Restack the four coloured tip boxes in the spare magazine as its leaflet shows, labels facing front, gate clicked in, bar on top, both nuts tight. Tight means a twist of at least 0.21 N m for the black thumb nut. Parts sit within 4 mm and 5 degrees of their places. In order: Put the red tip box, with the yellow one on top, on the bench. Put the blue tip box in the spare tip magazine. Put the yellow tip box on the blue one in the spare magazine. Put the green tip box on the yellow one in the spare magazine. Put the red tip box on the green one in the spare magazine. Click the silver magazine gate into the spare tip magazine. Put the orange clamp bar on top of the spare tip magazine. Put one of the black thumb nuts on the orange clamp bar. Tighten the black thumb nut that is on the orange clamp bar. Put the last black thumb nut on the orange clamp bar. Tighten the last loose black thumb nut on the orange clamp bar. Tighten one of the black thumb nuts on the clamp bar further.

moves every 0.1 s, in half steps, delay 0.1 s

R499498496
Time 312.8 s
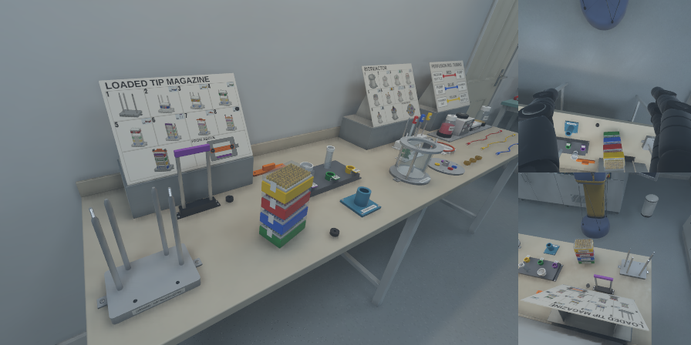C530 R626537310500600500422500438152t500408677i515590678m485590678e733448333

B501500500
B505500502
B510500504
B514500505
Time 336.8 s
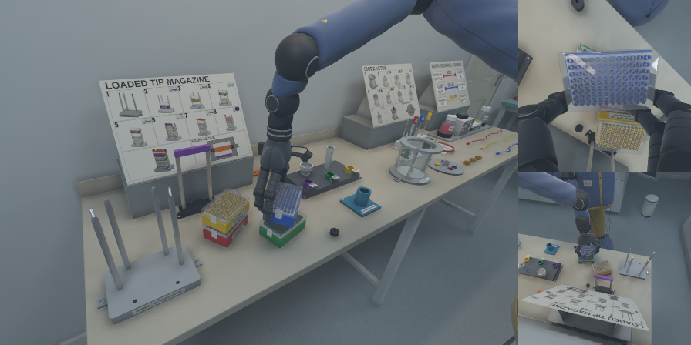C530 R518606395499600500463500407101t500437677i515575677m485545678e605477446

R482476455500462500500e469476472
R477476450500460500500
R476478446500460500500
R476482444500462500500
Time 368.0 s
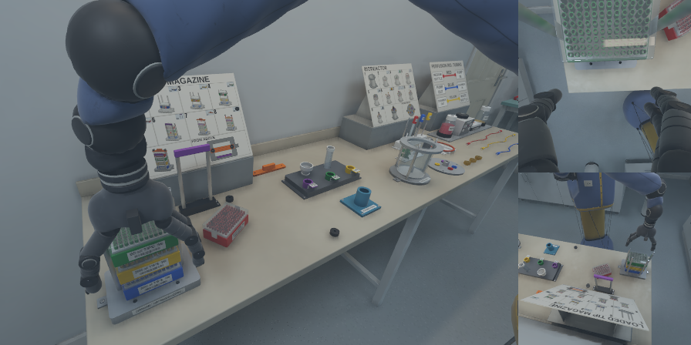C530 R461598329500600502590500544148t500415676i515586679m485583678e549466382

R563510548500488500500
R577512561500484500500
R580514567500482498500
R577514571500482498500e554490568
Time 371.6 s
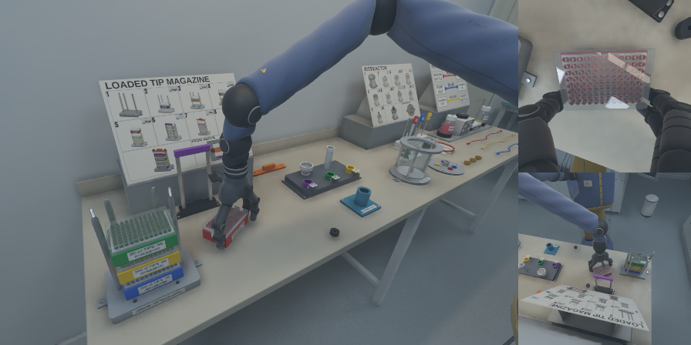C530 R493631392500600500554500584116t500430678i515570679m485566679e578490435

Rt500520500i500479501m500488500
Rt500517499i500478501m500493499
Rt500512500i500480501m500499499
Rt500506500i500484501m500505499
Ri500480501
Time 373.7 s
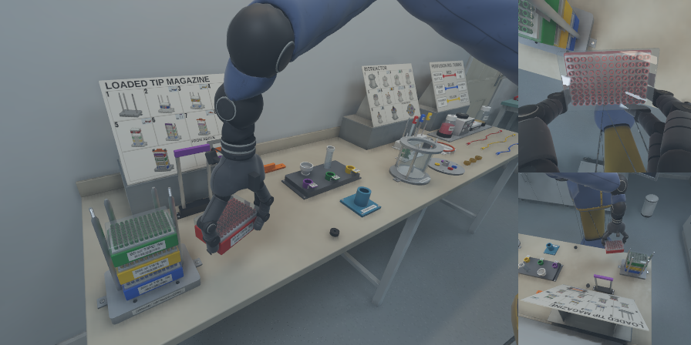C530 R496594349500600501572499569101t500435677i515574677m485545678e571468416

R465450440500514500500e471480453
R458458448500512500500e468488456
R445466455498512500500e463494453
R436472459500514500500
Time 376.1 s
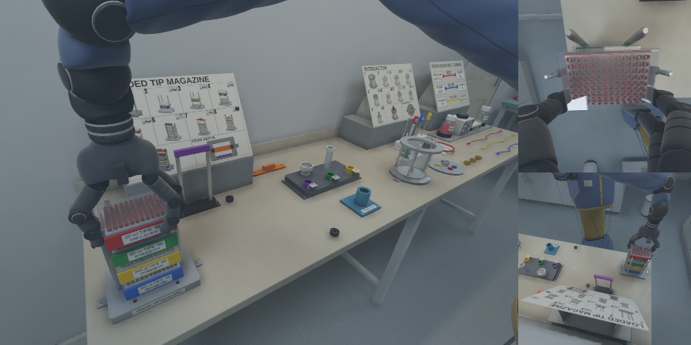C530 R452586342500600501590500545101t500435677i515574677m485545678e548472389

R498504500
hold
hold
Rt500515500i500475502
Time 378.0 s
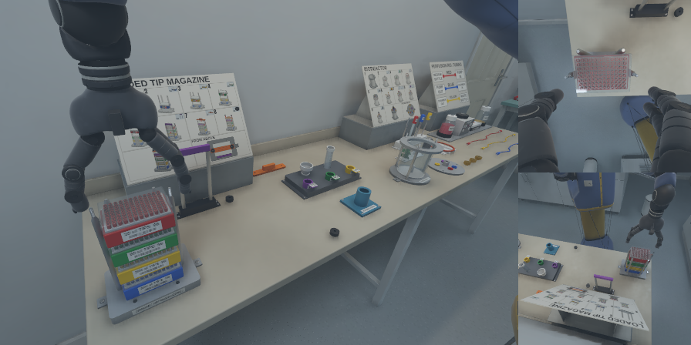C530 R453567349500600501590499544140t500419677i515584678m485580678e557457387

R515492587500502500500t500501500i500490500m500496500
R514508595500502500500t500501500i500496500m500496500
R514518603500502500500t500502500i500497500m500497500
R513518606500502500500t500503500
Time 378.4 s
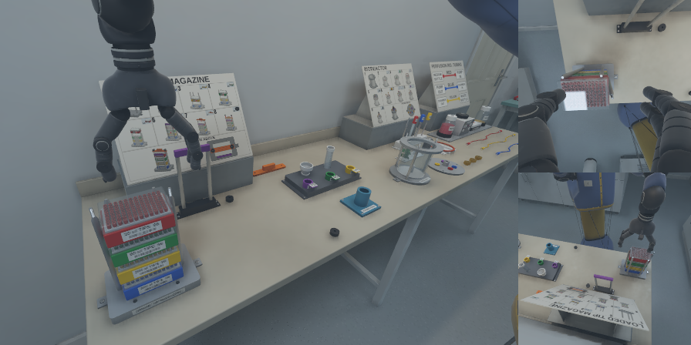C530 R456566365500600501590500543132t500421677i515575678m485575678e562458394

R513514610t500501500i500501500m500501500e519514541
R511512610t500503501i500498500m500496500e518512537
R511510610500502500500t500501500i500499500m500499500e518514535
R513508608t500503500i500498500m500498500
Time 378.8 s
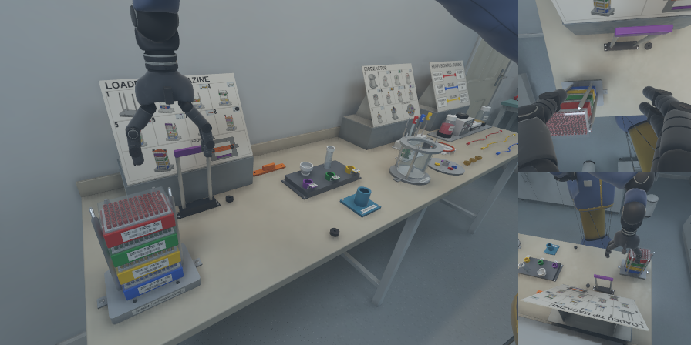C530 R458570388500600500591500542128t500424677i515575678m485574678e567460404

R512506604t500499500i500501500m500501500
R510504594t500502500i500498500m500498500
R507504570t500499500i500499500m500501500
R506504546
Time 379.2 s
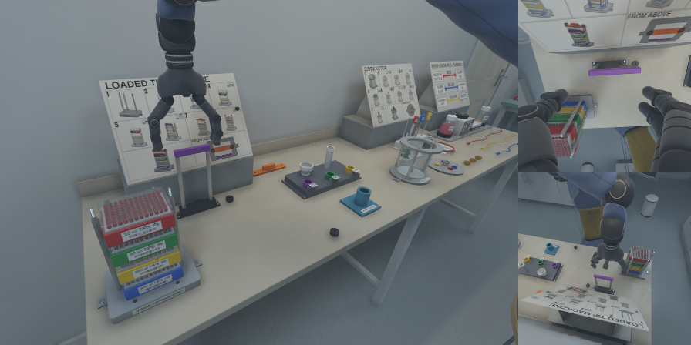C530 R460572413500600499591500541124t500426677i515573678m485572678e571463412

R504502520
hold
hold
hold
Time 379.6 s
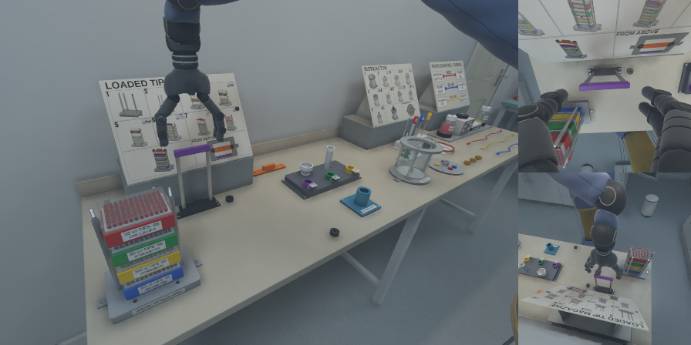C530 R461573417500600500591500541126t500425677i515573678m485573678e572463413

hold
R497506497500502500500
R497518497t500503500i500498500m500497500
R497532497t500504500m500498500
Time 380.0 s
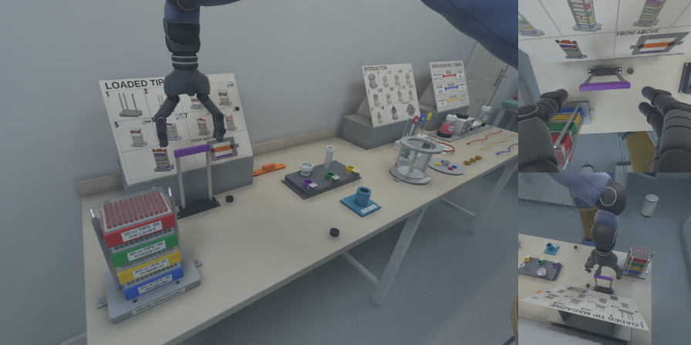C530 R461575417500600500591500541125t500426677i515573678m485573678e571464413

R499538496t500503500i500498500m500498500
R499534496i500498500m500498500
R502524498t500507501i500494501m500494501
R502510498t500500499i500499500m500499500
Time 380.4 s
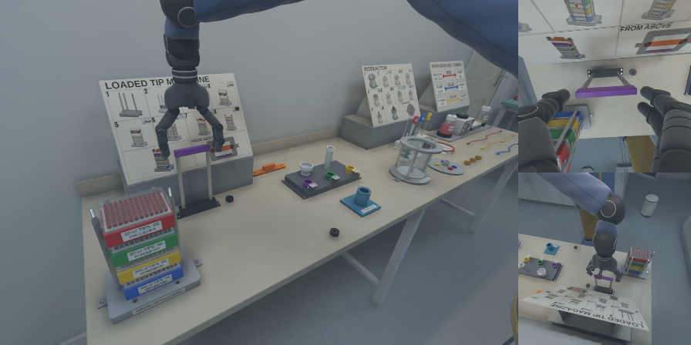C530 R460582417500600500591500541117t500430677i515570678m485570678e570468415

Rt500505500i500496500m500496500
Rt500498500i500500499m500500499
Rt500503500i500497500m500497500
Rt500504500i500495500m500495500
Rt500509499
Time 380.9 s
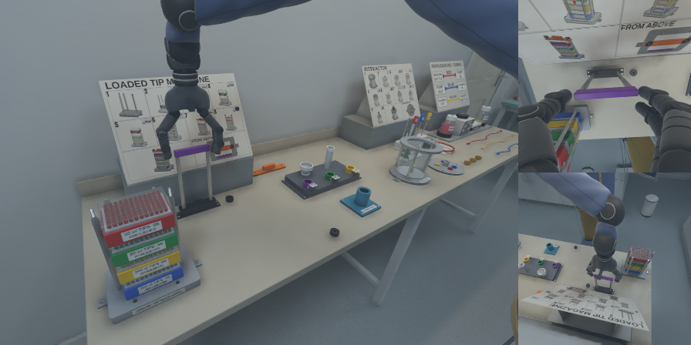C530 R460583417500600500591500541111t500433677i515566678m485566678e570469415

Rt500503500i500496500m500496500
Rt500501500i500496500m500496500
Ri500501500m500496500
Rt500502500i500501500m500496500
Rt500503500
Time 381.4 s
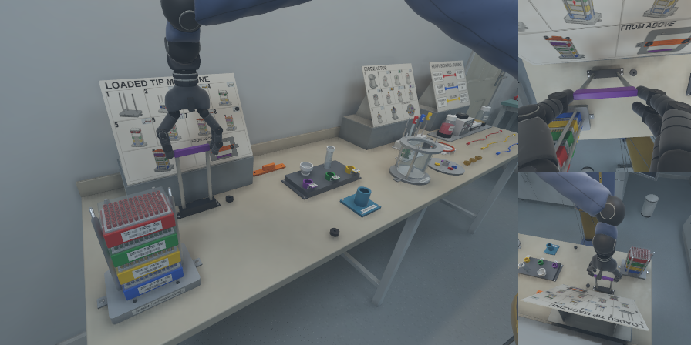C530 R460583417500600500591500541102t500437677i515562678m485560678e570469415

Rt500502500i500498500
Rt500508500i500492500m500494500
Rt500515500i500487500m500489500
Rt500516499i500486500m500488499
Rt500517499i500483500m500489499
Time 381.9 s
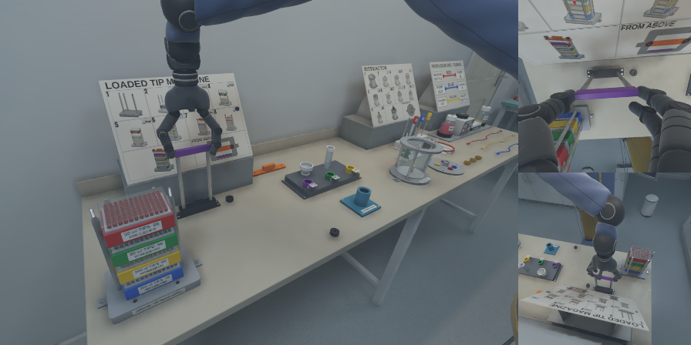C530 R460583417500600500591500541094t500441677i515562678m485553678e570469415

R502494498t500517498i500480499m500492499
R502482498t500517499i500478500m500494500
R502466498t500518499m500496500
R501456496t500517499i500477499
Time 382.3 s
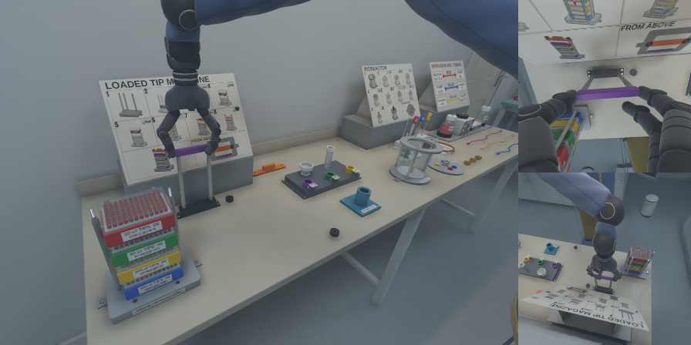C530 R460581417500600500591500541086t500444677i515564678m485541677e571467415

R501458496
R501474496
hold
hold
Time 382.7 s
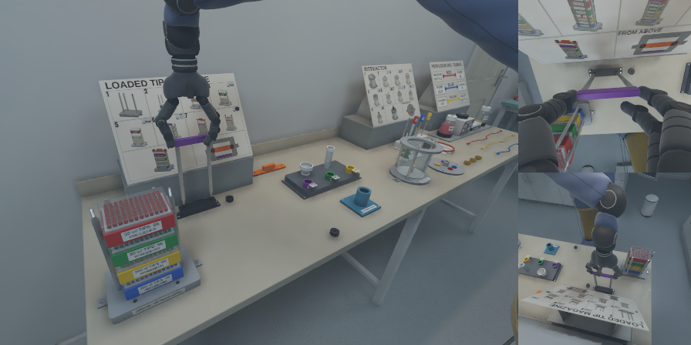C530 R460574417500600500591500541085t500444677i515564678m485540677e571465413

hold
R505492485
R512488469
R524486442502500500500
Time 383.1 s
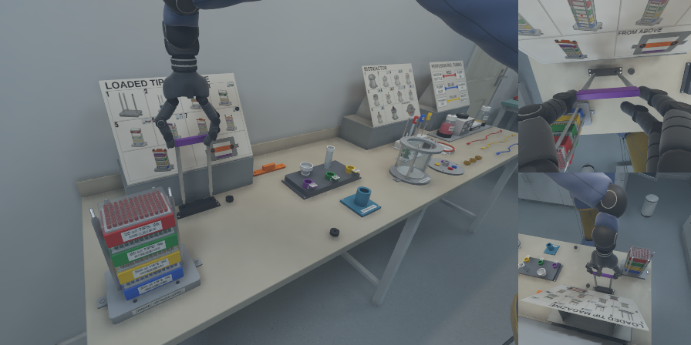C530 R460575416500600500591500541085t500444677i515564678m485540677e571464413

R536486421
R544486402e523478503
R551486395500500500500
R552484391
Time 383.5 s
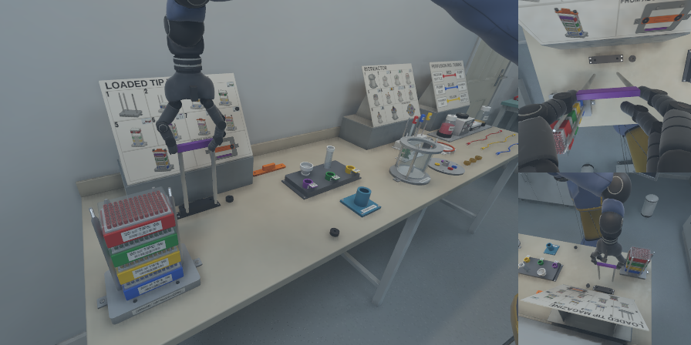C530 R468572399500600501591500541085t500444677i515564678m485540677e577458414

R552486391500500500500
R550486391
R548488389e502486489
R539492395500500498500e492488481
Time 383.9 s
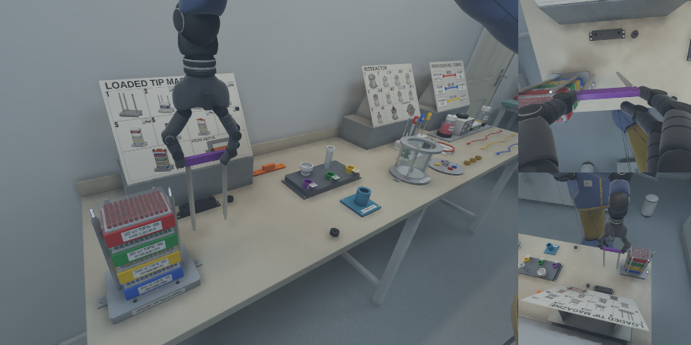C530 R479570377499600502591500540085t500444677i515564678m485540677e580454413

R526494402e483494477
R511498410e474502475
R499502418e467504470
R486506425500500500500
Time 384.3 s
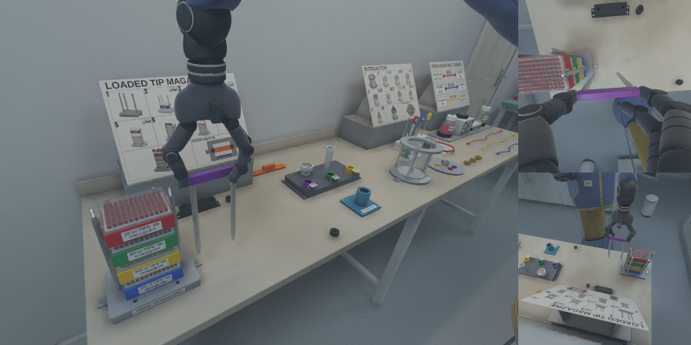C530 R483569357499600502591500540085t500444677i515564678m485540677e576453407

R473508432
R456510440
R443514445
R430518452
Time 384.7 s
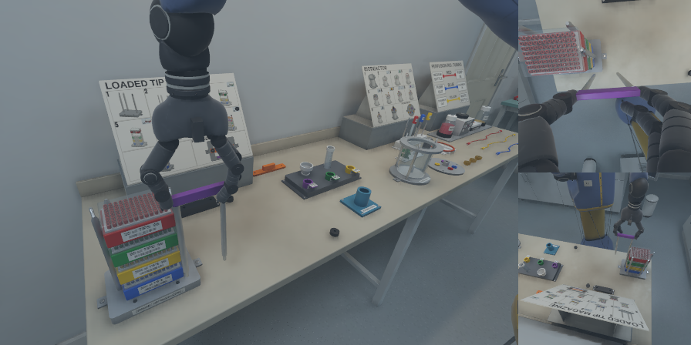C530 R476572344499600502592499540085t500444677i515564678m485540677e566455398

R426518459
R428518470
R436514479
R451510490
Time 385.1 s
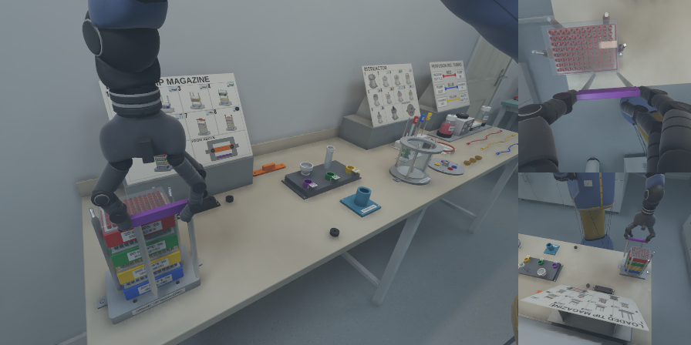C530 R463575338500600502592499540085t500444677i515564678m485540677e556460389

R464506495e478512472
R481502498
R496498499502500502500
hold
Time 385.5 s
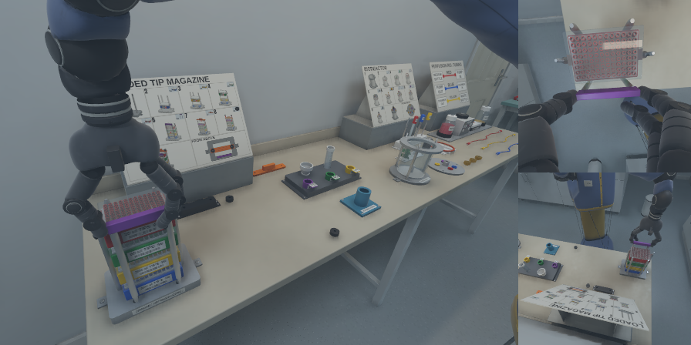C530 R455578336500600502591499540085t500444677i515564678m485539677e552462383

R502496498
R500498498500500502500
R498500498
R496502501503500503500
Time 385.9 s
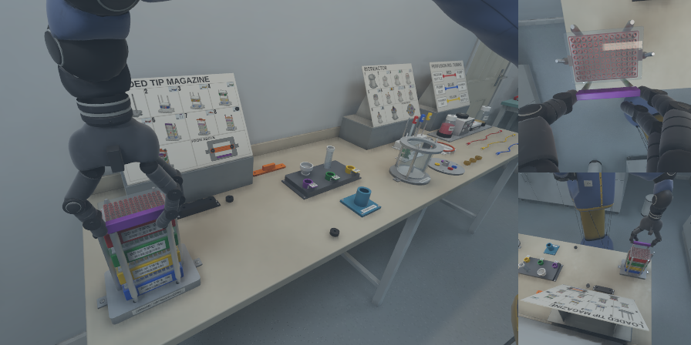C530 R455578337499600503591500540085t500444677i515564678m485539677e552462383

R496504501
R498506500
R500510498
R500510498
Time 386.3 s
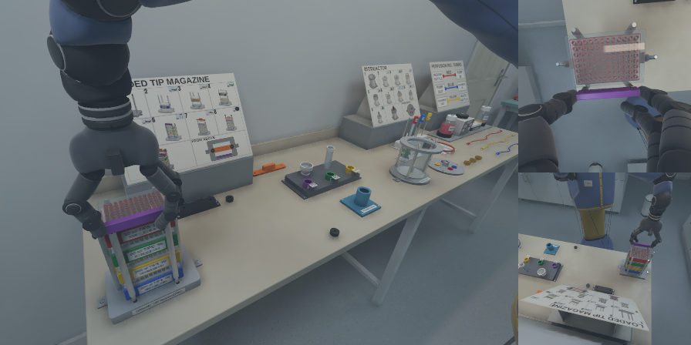C530 R454579337498600504591501540085t500444677i515564678m485539677e551462383

R502510498
R502508498
R502508498
R502508498
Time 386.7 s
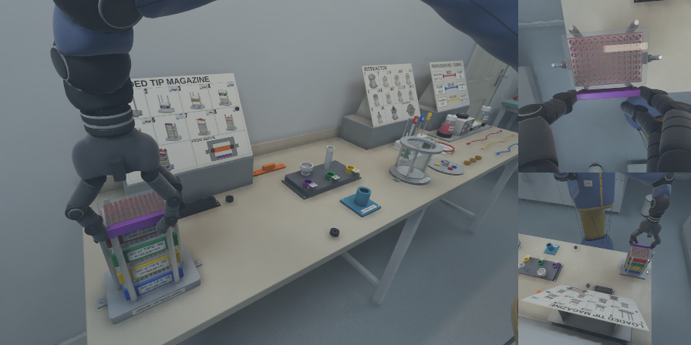C530 R454582338498600504591501540085t500444677i515564678m485539677e551464384

R502510498
R500510498
R500506498
hold
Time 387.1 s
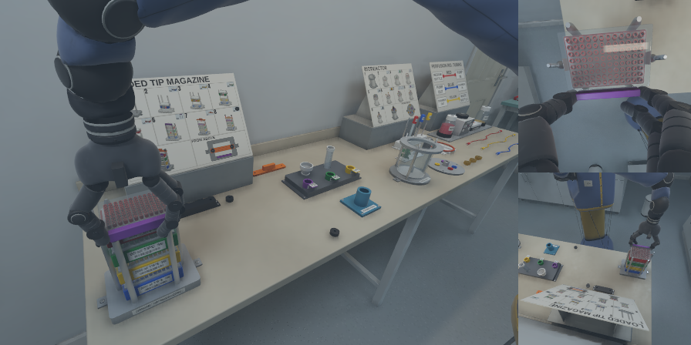C530 R454584338498600504591501540085t500444677i515564678m485539677e550465384

hold
R502502498
R502504498
R501506496
R501508496
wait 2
Rt500509500i500485501
Rt500501500i500497500
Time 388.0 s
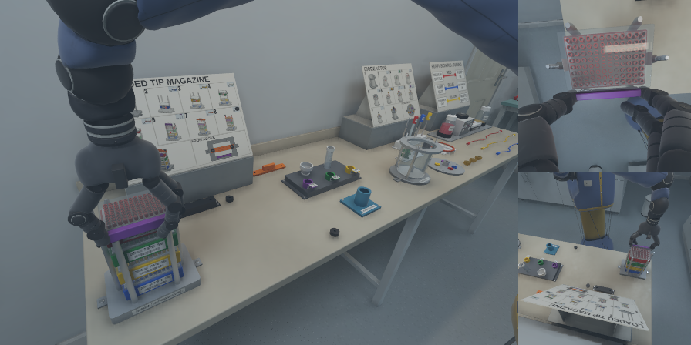C530 R454585338497600504591501540085t500445677i515565677m485539677e550465384

R501504496t500499500i500501500m500501500
R502502498t500497500i500502500m500503500
R502496498t500496500i500503500m500505500
R503490497t500494500i500505500m500510500
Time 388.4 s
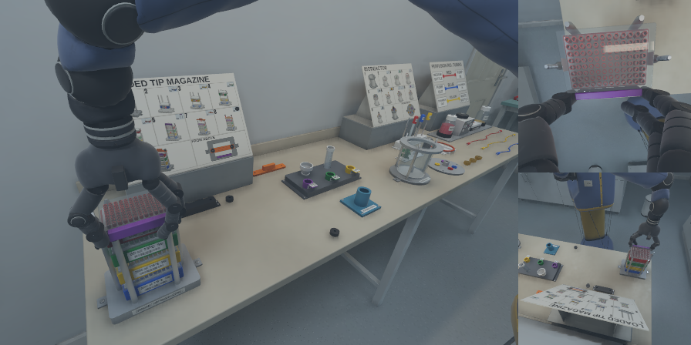C530 R454585338498600504591500540089t500442677i515567677m485541677e550466384

R503478495t500487500i500512501m500525501
R503466495t500486500i500512501m500526501
R503456495t500490500i500505501m500520500
R503454497i500498500
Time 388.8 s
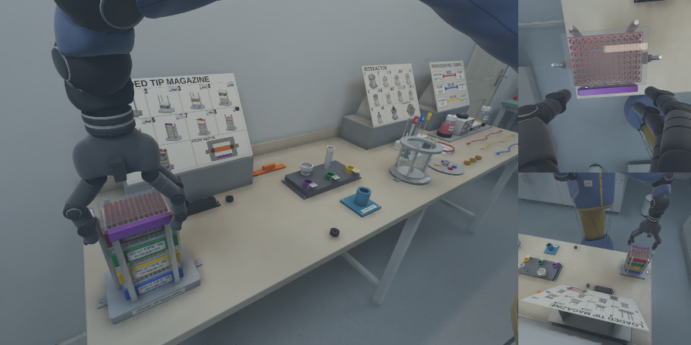C530 R454580338497600504591501540122t500428677i515580678m485566679e551464384

R509460504498502500500t500499500i500494500
R517468515498506500500i500493500
R529472531500514498500
R537472539500522498500t500504500i500497500m500497500
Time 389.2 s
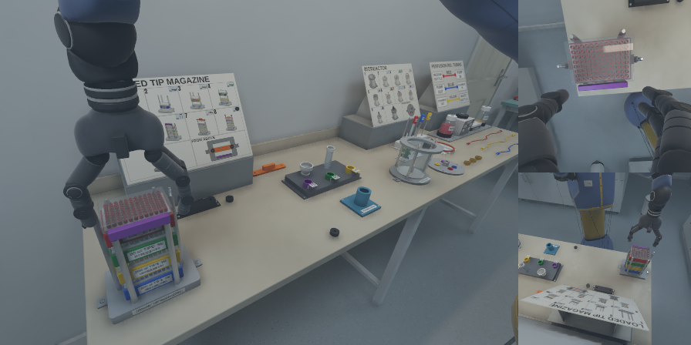C530 R456573340497600503593501538123t500426677i515573678m485571678e555460386

R548468553500528500500t500501500i500499500m500499500
R561468565500530500500t500506501i500496501m500495501e555484564
R567470574498528500500t500503500i500495500m500495500e562486569
R569478575498528498500t500507500i500491500e563488566
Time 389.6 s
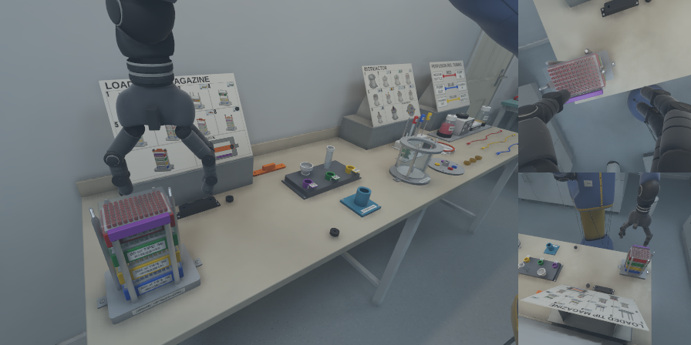C530 R467567352497600503598502519116t500430677i515570678m485568679e564456397

R568486577500526498500t500507499i500496499m500497499e568474551
R568490579500524498500t500508500i500493500m500496500e569474546
R569496581500524498500t500506500m500495500e568490557
R567504584500524498500t500506500i500495500m500491500
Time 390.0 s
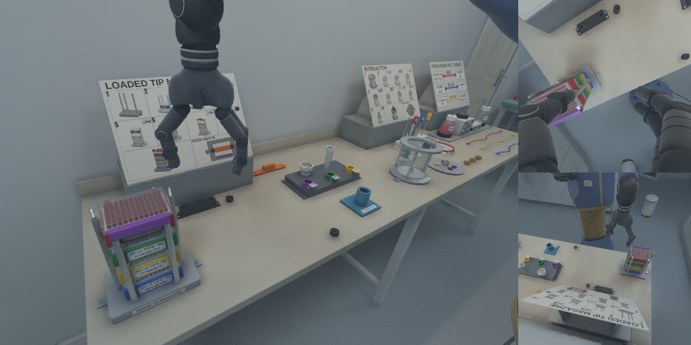C530 R481565369498600503600502500101t500439677i515562678m485563678e579451409

R563510585500522498500t500506500i500495500m500495500
R564516587500522498500t500506500i500495500m500495500
R564520587500522500500t500505500i500495500m500495500e562520560
R560524589500522500500t500506500i500491500m500491500e561522556
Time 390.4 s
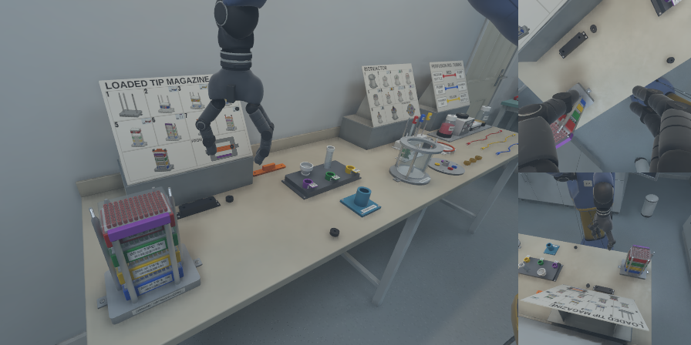C530 R495568388499600502599501484088t500446677i515556678m485556678e594454423

R556528588500522500500t500504500i500495500m500495500e557528555
R554534591500522498500t500504500i500495500m500495500e555534554
R548538590500522500500t500504500i500495500m500495500e552536550
R546540590502522500500t500505500i500495500m500495500
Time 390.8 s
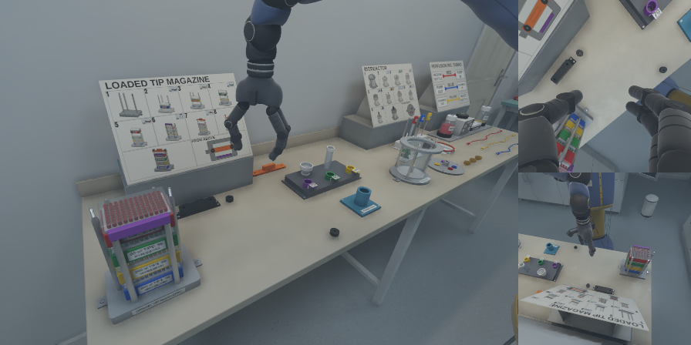C530 R506574407499600501595501468076t500451677i515550678m485549678e608459435

R542542591502520500500t500505500i500495500m500495500
R540544592500520498500t500505500i500495500m500495500
R534546593500520500500t500505500i500495500m500495500e537540537
R532548591502522500500t500505500i500492500m500495500e534538534
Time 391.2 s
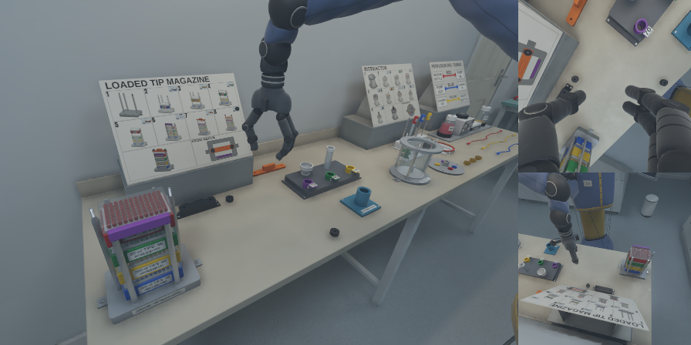C530 R515584427500600501589501454064t500457677i515543678m485543678e618467445

R528550592502522500500t500505500i500495500m500495500e529540531
R524550593500522500500t500505500i500495500m500491500e525544529
R520550594500522500500t500505500i500495500m500495500e520544528
R518550592502522502500t500505500i500495500m500495500e514544526
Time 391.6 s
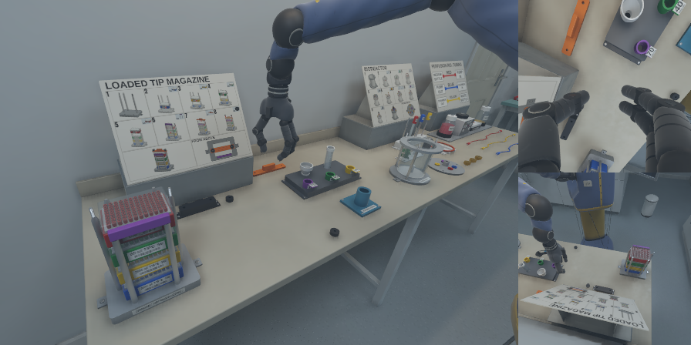C530 R521597449500600500579500439049t500464677i515536678m485535678e626476453

R514552593502522502500t500504500i500495500m500496500e509544523
R510550594502524500500t500504499i500498499m500497499e504560526
R506550595500526500500t500507498i500495499m500494499e500576531
R504552595500528500500t500501500i500498500m500499500
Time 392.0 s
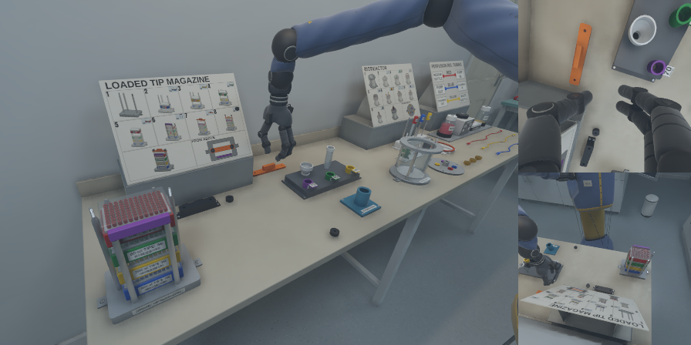C530 R523608469500600500568499426039t500470676i515531677m485530677e627488458

R501548588500528502500t500498501
R496540577502528502500i500501501
R495530554502520502500
R495520532
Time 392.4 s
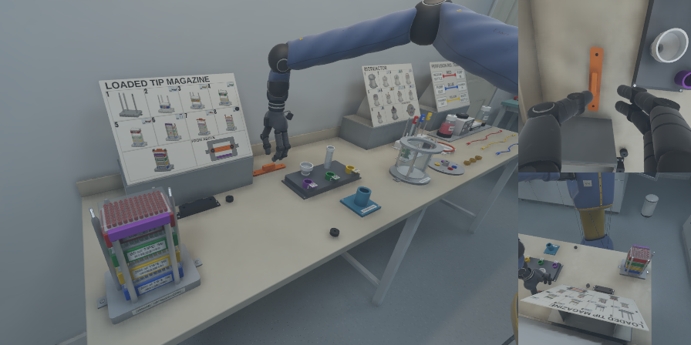C530 R523617485500600499554499416040t500468677i515531678m485530678e625495460

R499510513
R500500502
hold
hold
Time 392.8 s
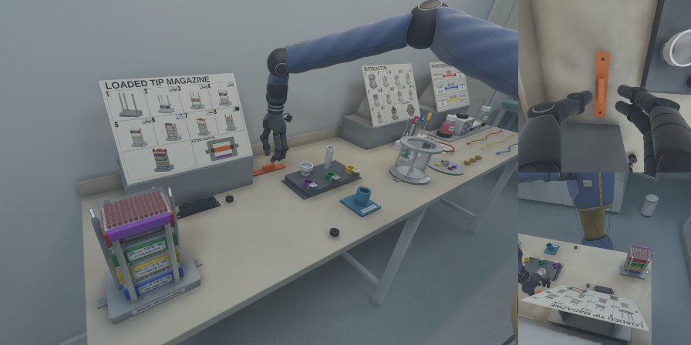C530 R523619488500600500553500415040t500468677i515531678m485530678e624498460

R500496498
hold
R497502497t500502500i500498500m500499500
R491512498t500506498i500495498m500496499
R490528500502502500500t500505500i500494500m500495500
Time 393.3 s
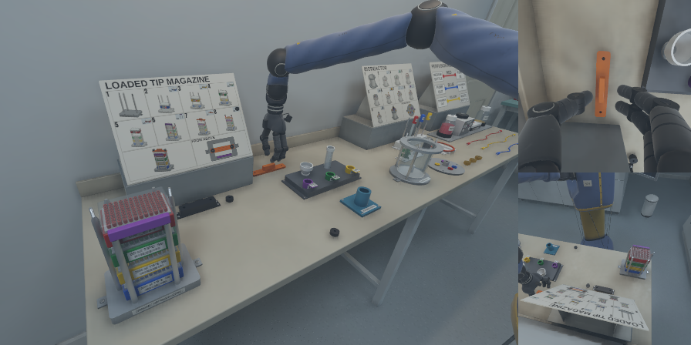C530 R522620488500600500553500415038t500469677i515530678m485530678e623498460

R490546500t500504500e479550507
R494550499t500503501i500497501m500496501e486554509
R500540498t500501500i500499500m500499500
R502520498t500506499i500495499m500496499
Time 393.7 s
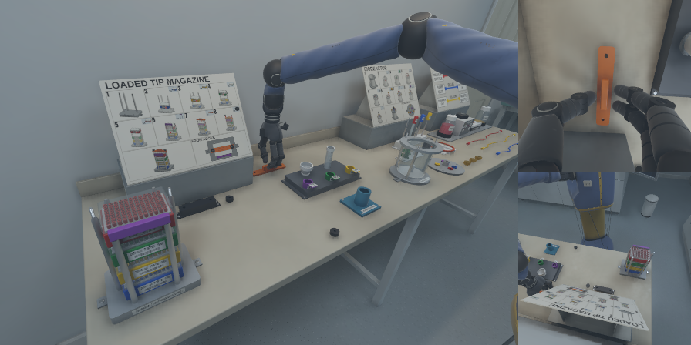C530 R520629489500600500552500414028t500475677i515525678m485525678e620505461

R501506496t500502499i500498499m500498499
Rt500505499i500496499m500496499
Rt500501500i500499500m500500501
Rt500506498i500495499m500496499
Rt500502501i500497501m500497501
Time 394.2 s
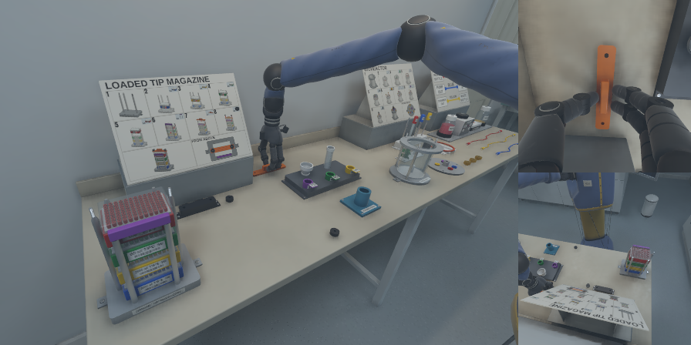C530 R520631488500600500552500415020t500479676i515521677m485522678e620507462

Ri500497501m500496501
Rt500501502i500497501m500497501
Rt500504501i500495500m500495500
Rt500505500i500495500m500494500
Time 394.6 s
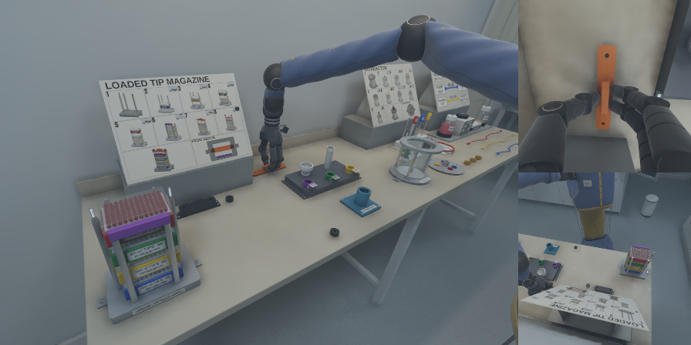C530 R520631488500600500552500415013t500482677i515517678m485518678e620507462

Rt500502499i500499499m500499499
Rt500509496i500493497m500493497
Rt500516493i500488495m500488495
Rt500520490i500484493m500484493
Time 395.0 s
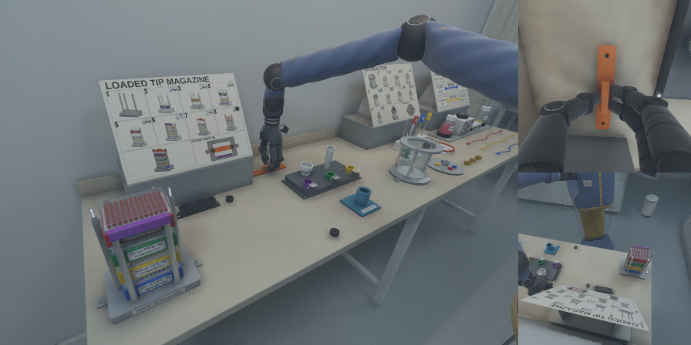C530 R520632488500600500552500415010t500483677i515516678m485516678e620507462

Rt500519491
Rt500519491i500484494
hold
hold
hold
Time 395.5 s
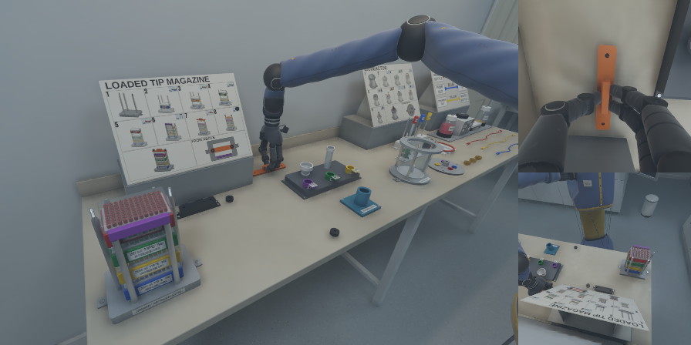C530 R520632488500600500552500415008t500485676i515515678m485516678e620507462

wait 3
R503482495
R509470492
R521454481
R534444468
R538436459
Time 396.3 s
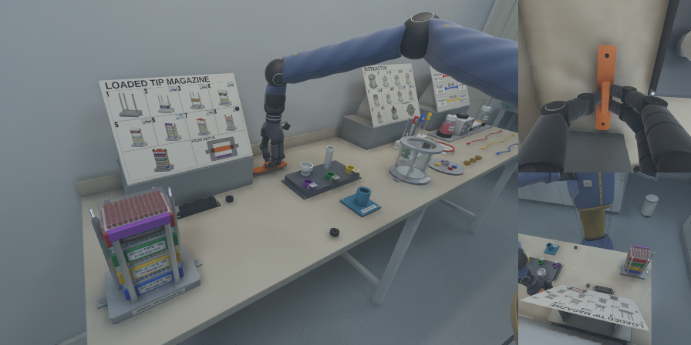C530 R522627487500600501552501414008t500485676i515515678m485516678e624504462

R535434452
R527436445
R520436440e522470495
R511438438e509468492
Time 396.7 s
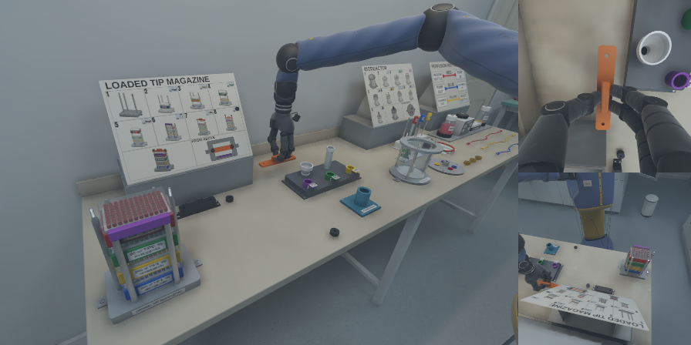C530 R529612476499600501552501414008t500485676i515515678m485516678e636497463

R506438435
R499438431
R493438428e483448479
R484440426e474440473
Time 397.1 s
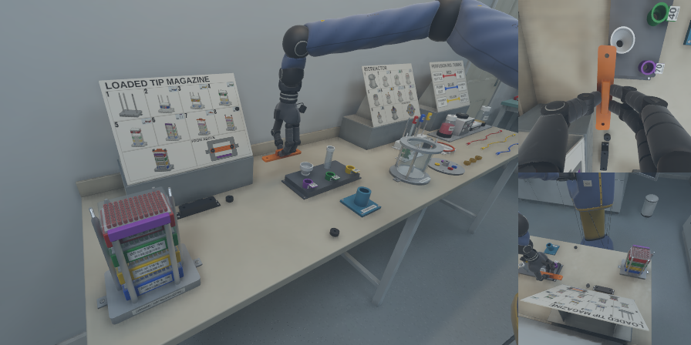C530 R530600463499600501552501414008t500485676i515515678m485516678e637488460

R479438421e472450475
R474442420e466464477
R468442419498500498500e460444466
R461444414e451442462
